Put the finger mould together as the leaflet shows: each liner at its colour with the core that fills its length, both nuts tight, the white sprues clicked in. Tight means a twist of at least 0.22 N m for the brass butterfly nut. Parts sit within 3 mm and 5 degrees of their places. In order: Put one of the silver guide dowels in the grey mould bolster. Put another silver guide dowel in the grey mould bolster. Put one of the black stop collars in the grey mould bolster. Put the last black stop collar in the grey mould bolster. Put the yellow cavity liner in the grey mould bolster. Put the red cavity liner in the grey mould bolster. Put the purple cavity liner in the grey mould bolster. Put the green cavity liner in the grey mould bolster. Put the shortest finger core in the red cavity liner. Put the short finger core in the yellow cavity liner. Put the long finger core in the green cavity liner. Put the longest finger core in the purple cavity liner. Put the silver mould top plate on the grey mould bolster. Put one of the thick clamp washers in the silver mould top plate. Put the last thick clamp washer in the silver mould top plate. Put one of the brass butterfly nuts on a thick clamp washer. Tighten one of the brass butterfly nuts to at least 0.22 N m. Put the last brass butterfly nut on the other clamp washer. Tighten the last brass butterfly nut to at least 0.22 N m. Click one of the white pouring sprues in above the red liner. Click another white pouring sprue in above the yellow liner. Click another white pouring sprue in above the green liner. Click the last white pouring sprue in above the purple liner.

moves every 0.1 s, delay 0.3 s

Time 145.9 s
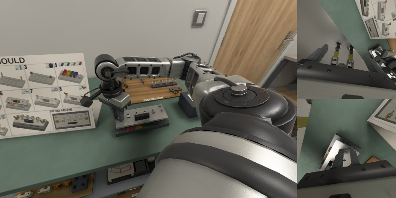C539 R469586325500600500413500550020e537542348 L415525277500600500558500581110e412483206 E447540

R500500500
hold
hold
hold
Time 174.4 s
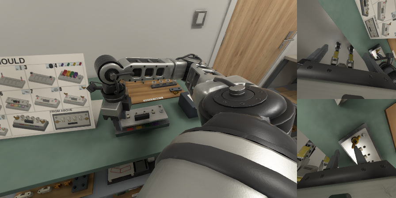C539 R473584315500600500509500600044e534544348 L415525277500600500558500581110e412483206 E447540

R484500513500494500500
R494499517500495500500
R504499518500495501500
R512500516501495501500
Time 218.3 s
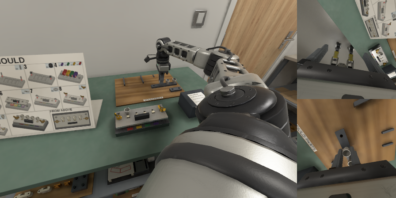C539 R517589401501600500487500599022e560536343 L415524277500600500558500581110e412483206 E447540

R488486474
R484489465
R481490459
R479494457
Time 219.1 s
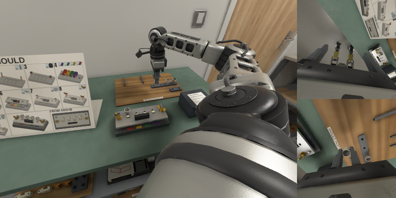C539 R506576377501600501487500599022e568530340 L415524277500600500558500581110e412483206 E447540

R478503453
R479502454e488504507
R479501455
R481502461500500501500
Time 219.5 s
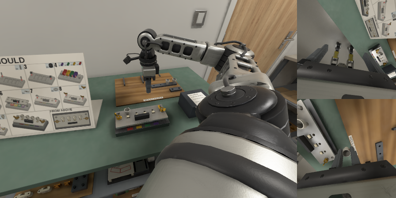C539 R496576356501600501487500599022e565532341 L415524277500600500558500581110e412483206 E447540

R485504469
R491505481
R496505492
R498503498
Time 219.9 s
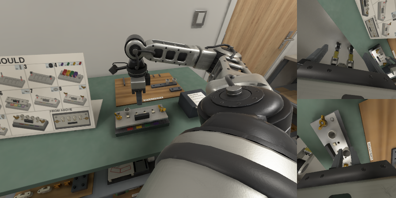C539 R489577339500600501487499599022e559534344 L415524277500600500558500581110e412483206 E447540

hold
hold
hold
hold
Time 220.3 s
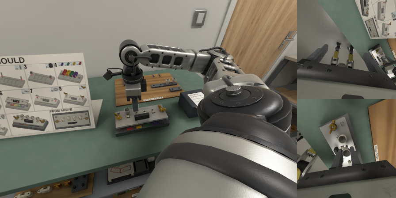C539 R486578334500600500487500599022e556536345 L415524277500600500558500581110e412483206 E447540

R500501500
R500504501
R500506501
R500506501
R500506500
R500505500
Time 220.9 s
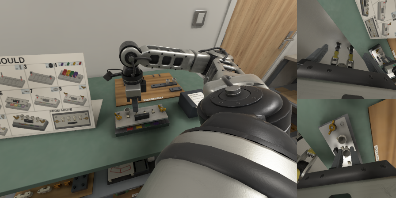C539 R486580334500600500487500599022e556536345 L415524277500600500558500581110e412483206 E447540

R500505500
R500506500
R499507500
R499504500
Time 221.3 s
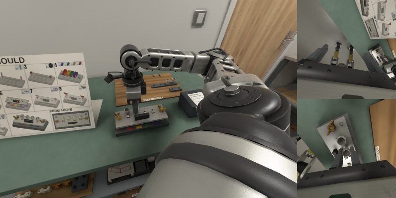C539 R486582334500600500487500599022e557537344 L415524277500600500558500581110e412483206 E447540

R499502501
R499501501
hold
hold
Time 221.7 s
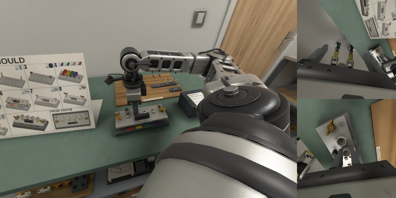C539 R486583334500600500487500599022e557537345 L415524277500600500558500581110e412483206 E447540

R500500500500500500500
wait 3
R500500500500500500515
R500500500500500500509
hold
hold
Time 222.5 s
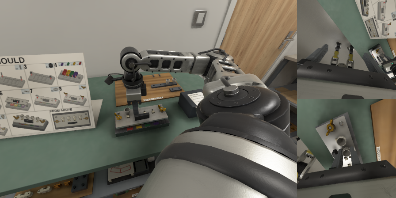C539 R486583334501600500487500599024e557537344 L415524277500600500558500581110e412483206 E447540

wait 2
R499493501
R499485501501500501500
R499480501
R502479504500500500500
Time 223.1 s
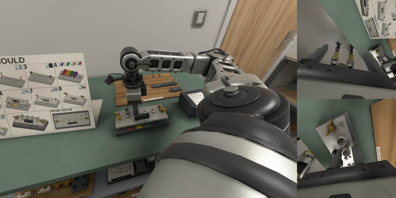C539 R486583334501600500487500599031e557537344 L415524277500600500558500581110e412483206 E447540

R511484516
R520491529500500500503
R525496540
R526499546
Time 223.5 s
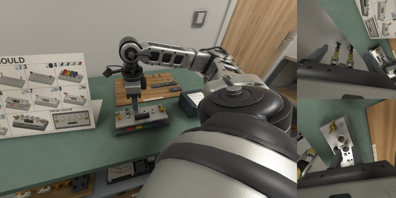C539 R487574336500600501486499599031e558535344 L415524277500600500558500581110e412483206 E447540

R528500547
R529500546
R529500545
R529500545
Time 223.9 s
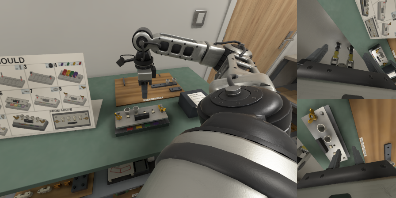C539 R496573351500600500487500599034e566530341 L415524277500600500558500581110e412483206 E447540

R529501546
R529501546
R529503546500500499500
R528506545
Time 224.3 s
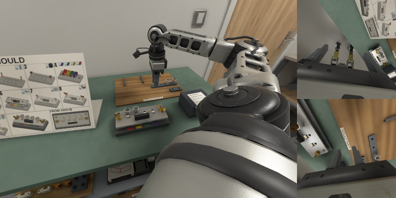C539 R510573374499600500487500599034e572527337 L415524277500600500558500581110e412483206 E447540

R524511540
R519515533
R513519524
R508521516
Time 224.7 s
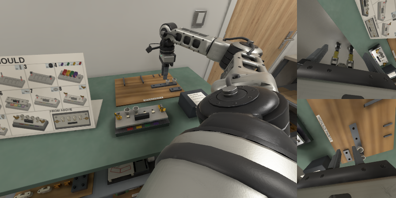C539 R521574392500600500487500599034e569529339 L415524277500600500558500581110e412483206 E447540

R504517508
R501510502
R499504500
R499501500
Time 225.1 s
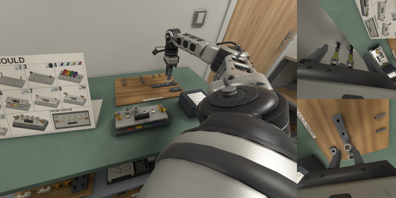C539 R528582404500600500487500599034e564533342 L415524277500600500558500581110e412483206 E447540

hold
hold
hold
R500503499
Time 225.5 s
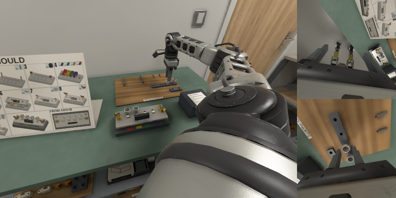C539 R528585404500600500487500599034e564533342 L415524277500600500558500581110e412483206 E447540

R499507498
R499510499
R500512499
R500510500
R500505501
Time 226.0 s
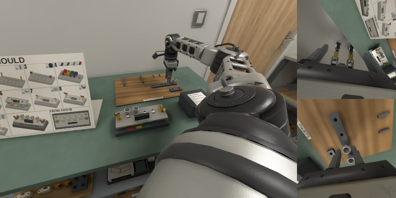C539 R528587404500600500487500599034e564533342 L415524277500600500558500581110e412483206 E447540

R499502500
hold
R500500500
R500500500500500501476
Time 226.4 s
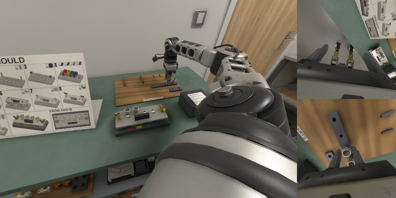C539 R528590404500600500487500599034e564534342 L415524277500600500558500581110e412483206 E447540

hold
hold
hold
hold
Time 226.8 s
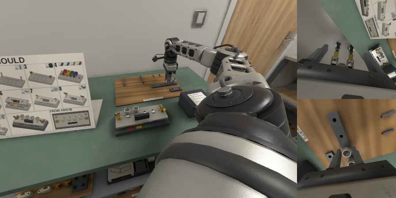C539 R528590404500600500487500599022e564534341 L415524277500600500558500581110e412483206 E447540

hold
R501493500
R501486499
R498481494
R494480489
R490482481
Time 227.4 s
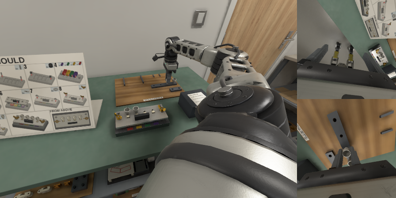C539 R528587404499600500487500599022e565533341 L415524277500600500558500581110e412483206 E447540

R486486474
R482490466
R479493460
R477497456
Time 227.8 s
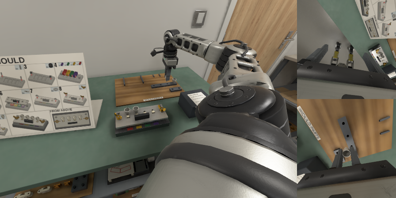C539 R525580397500600501487499599022e568531340 L415524277500600500558500581110e412483206 E447540

R477498455499500500500
R478499455
R478499455
R478500455
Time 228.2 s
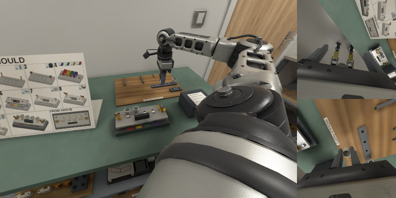C539 R515578379500600501487499599022e573526336 L415524277500600500558500581110e412483206 E447540

R478500456
R477501456
R477501457
R478503461
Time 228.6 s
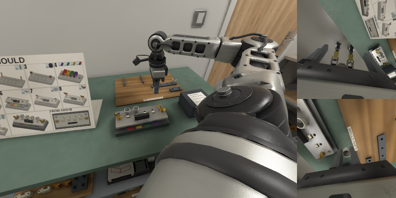C539 R505577357500600501487499599022e574525336 L415524277500600500558500581110e412483206 E447540

R481504468
R488504479
R495504489
R498503496
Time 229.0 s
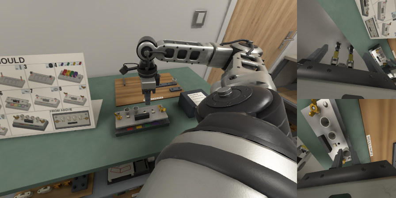C539 R496578339500600501487499599022e568531340 L415524277500600500558500581110e412483206 E447540

hold
hold
hold
hold
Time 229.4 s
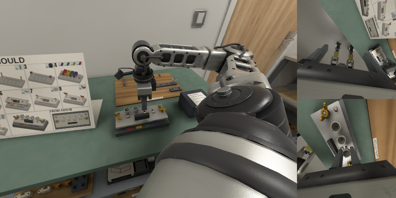C539 R494579337500600500487500599022e566532341 L415524277500600500558500581110e412483206 E447540

R500501500
R500503499
R500504499501500500500
R500505499
R499505500
R499505500
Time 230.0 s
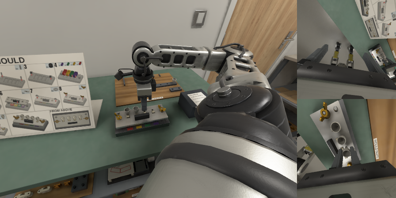C539 R494581336500600501487499599022e566532341 L415524277500600500558500581110e412483206 E447540

R499505500
R499506500
R498505500
R499502500
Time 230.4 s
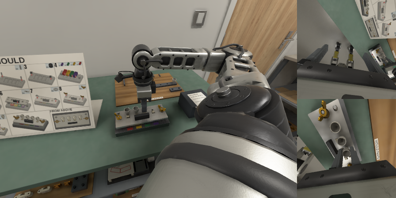C539 R494583336500600501487499599022e566533341 L415524277500600500558500581110e412483206 E447540

R499501500
R499500500
hold
hold
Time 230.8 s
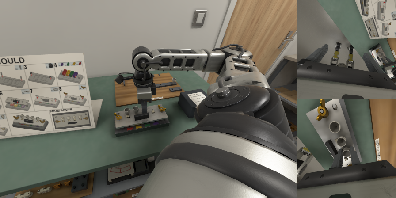C539 R494583336500600501487499599022e566533341 L415524277500600500558500581110e412483206 E447540

R498500500500500500514
R498500500500500500509
hold
hold
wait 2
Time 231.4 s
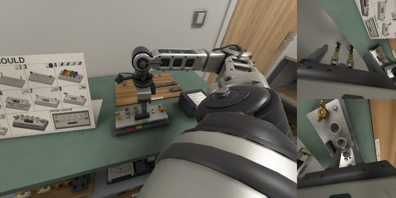C539 R494583336500600501487499599032e566533341 L415524277500600500558500581110e412483206 E447540

R501492500
R501483500
R502478501
R504477505
R512483518
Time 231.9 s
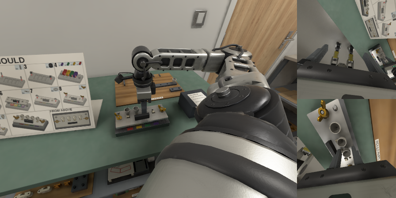C539 R494582336500600501487499599031e566533341 L415524277500600500558500581110e412483206 E447540

R520490532500500500503
R527495540
R530498543
R530500544
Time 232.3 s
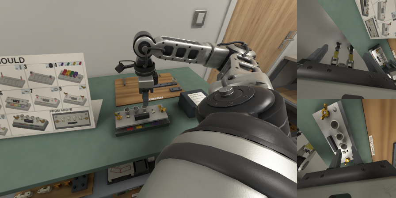C539 R497573340500600501487499599031e568530340 L415524277500600500558500581110e412483206 E447540

R528501545500500500500
R528502545
R529501544
R531500545
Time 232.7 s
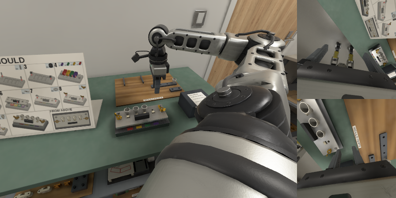C539 R511572361500600501487499599034e577521333 L415524277500600500558500581110e412483206 E447540

R532500546500500499500
R530503545
R528506543
R525511539
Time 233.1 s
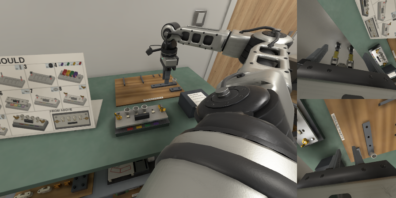C539 R522572379499600500487500599034e578521333 L415524277500600500558500581110e412483206 E447540

R521516533
R514521525
R507522517
R502517509
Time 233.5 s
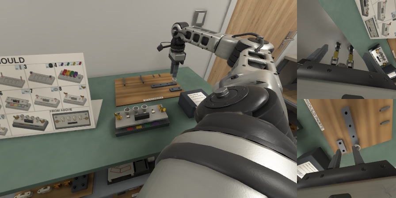C539 R536575400500600500487500599034e571528338 L415524277500600500558500581110e412483206 E447540

R500510504
hold
R499501500500500500500
hold
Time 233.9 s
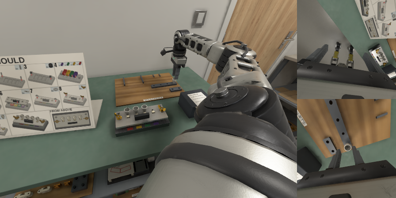C539 R539583406500600500487500599034e567532340 L415524277500600500558500581110e412483206 E447540

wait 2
R500504501
R500509501
R500513501
R500514500
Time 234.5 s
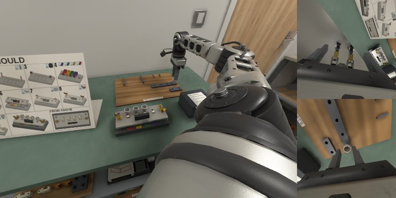C539 R538584406500600500487500599034e567532340 L415524277500600500558500581110e412483206 E447540

R500510500
R500505500
R500503501
hold
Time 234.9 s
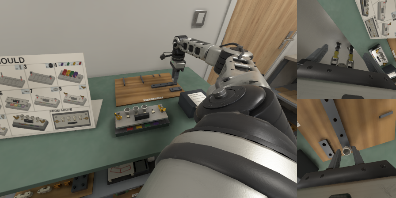C539 R538590407500600500487500599034e567533340 L415524277500600500558500581110e412483206 E447540

R500500500
R500499499500500500476
hold
R500500500
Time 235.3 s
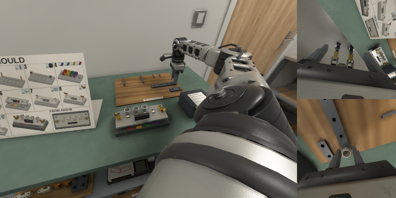C539 R538591407500600500487500599034e566533340 L415524277500600500558500581110e412483206 E447540

hold
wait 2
R500493501
R500483501
R499472498
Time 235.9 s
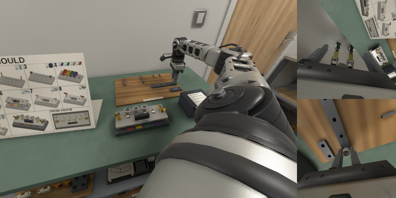C539 R538591407500600500487500599022e567533340 L415524277500600500558500581110e412483206 E447540

R497466494
R493469487
R490476480
R485486472
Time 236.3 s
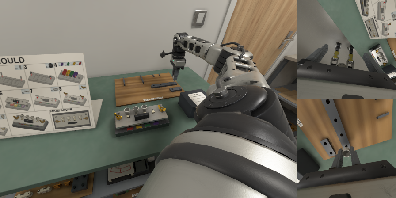C539 R538584407500600500487500599022e567532340 L415524277500600500558500581110e412483206 E447540

R481493466
R479498460e518484486
R478501455e516485486
R477501453e513489488
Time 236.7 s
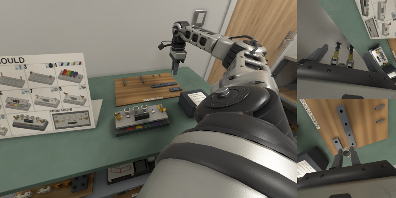C539 R534573398500600501487500599022e572527337 L415524277500600500558500581110e412483206 E447540

R476501454
R476500455
R476499454
R475499454
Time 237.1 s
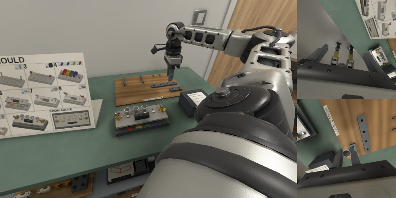C539 R525572379501600501486500599022e579520332 L415524277500600500558500581110e412483206 E447540

R474501454
R475504456
R477506460
R483511468
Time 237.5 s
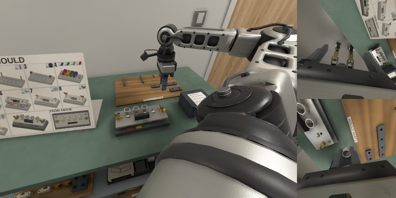C539 R513572356500600501487500599022e580519331 L415524277500600500558500581110e412483206 E447540

R489516478
R494514489
R497508497
R499503500
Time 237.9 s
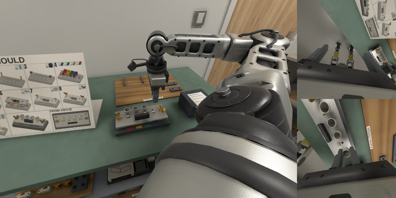C539 R505575341500600500487500599022e577522333 L415524277500600500558500581110e412483206 E447540

hold
hold
R500500500
hold
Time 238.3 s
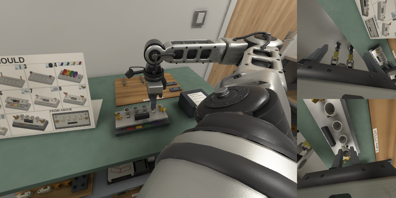C539 R504579338500600500487500599022e576523335 L415524277500600500558500581110e412483206 E447540

hold
R500502500
R500504501501500500500
R500505502
R500506501
R499506500
R499505500
